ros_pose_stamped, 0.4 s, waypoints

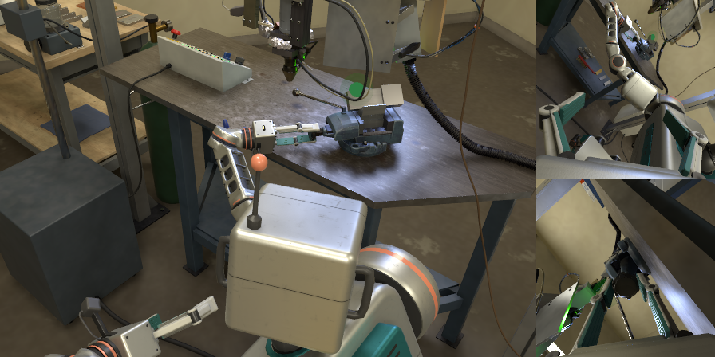R 624 -657 57, -64 -77 -1, 30 -24 -92, 46. L 406 57 109, 7 -93 -36, -71 -29 63, 144. Camera -75 417 889, 49 -61 -62, -77 -63 1
right_pose: {position: {x: 0.6244, y: -0.6570, z: 0.0570}, orientation: {x: -0.369, y: -0.606, z: 0.697, w: 0.107}}
right_gripper: {position: 0.0459}
left_pose: {position: {x: 0.4061, y: 0.0572, z: 0.1088}, orientation: {x: 0.766, y: -0.302, z: 0.246, w: 0.511}}
left_gripper: {position: 0.1440}

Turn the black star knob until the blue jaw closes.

right_pose: {position: {x: 0.6253, y: -0.6582, z: 0.0576}, orientation: {x: -0.377, y: -0.604, z: 0.695, w: 0.098}}
right_gripper: {position: 0.0597}
left_pose: {position: {x: 0.4064, y: 0.0571, z: 0.1086}, orientation: {x: 0.766, y: -0.302, z: 0.246, w: 0.511}}
